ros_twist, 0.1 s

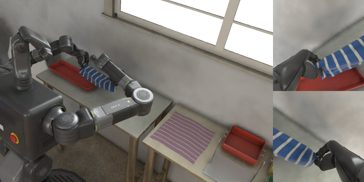R 550 -58 882, -1 -1 -100, 99 -11 0, 0, tips 15 37 124, 24 48 125, 6 46 124, -10 43 56, -22 42 51. L 554 199 884, 0 0 -100, -100 -6 0, 0, tips 16 -38 124, 24 -55 125, 6 -52 125, -10 -43 56, -22 -42 51. Base. Camera -319 -747 1757, 65 41 -64, 58 -81 7

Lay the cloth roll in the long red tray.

right_twist: {linear: {x: 0.000, y: 0.005, z: 0.000}, angular: {x: 0.00, y: 0.00, z: 0.00}}
right_gripper: {position: 0.000}
right_thumb: {thumb_x: 0.000, thumb_y: 0.000, thumb_z: 0.000}
right_index: {index_x: 0.000, index_y: 0.000, index_z: 0.000}
right_middle: {middle_x: 0.000, middle_y: 0.000, middle_z: 0.000}
right_ring: {ring_x: 0.000, ring_y: 0.000, ring_z: 0.000}
right_little: {little_x: 0.000, little_y: 0.000, little_z: 0.000}
left_twist: {linear: {x: 0.000, y: 0.005, z: -0.001}, angular: {x: 0.00, y: 0.00, z: 0.00}}
left_gripper: {position: 0.000}
left_thumb: {thumb_x: 0.000, thumb_y: 0.000, thumb_z: 0.000}
left_index: {index_x: 0.000, index_y: 0.000, index_z: 0.000}
left_middle: {middle_x: 0.000, middle_y: 0.000, middle_z: 0.000}
left_ring: {ring_x: 0.000, ring_y: 0.000, ring_z: 0.000}
left_little: {little_x: 0.000, little_y: 0.000, little_z: 0.000}
cmd_vel: {linear: {x: 0.000, y: 0.023}, angular: {z: 0.00}}
